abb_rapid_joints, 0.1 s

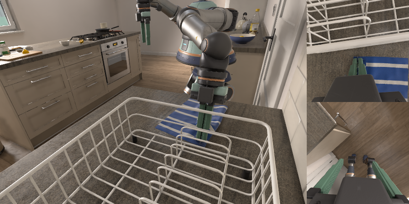R joints 122 -4 -102 73 -56 87 -108, 404 74 1093, 0 0 -100, 0 -100 0, 80. L joints 96 22 103 59 88 66 139, 432 682 933, 21 21 -95, 67 -74 -1, 2. Torso joints 347. Camera 650 995 1236, -24 -85 -47, -95 30 -5
T_ROB_R: MoveAbsJ [121.6,-3.9,-102.2,72.7,-55.7,87.2,-107.7], vmax, fine, tool0;
T_ROB_R: g_MoveTo 80.0;
T_ROB_L: MoveAbsJ [96.2,22.2,103.4,59.5,87.9,65.6,138.9], vmax, fine, tool0;
T_ROB_L: g_MoveTo 2.1;
Set_torso [347.3];

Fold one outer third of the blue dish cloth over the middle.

T_ROB_L: MoveAbsJ [96.2,22.2,103.5,59.6,87.9,65.6,138.8], vmax, fine, tool0;
T_ROB_L: g_MoveTo 0.0;
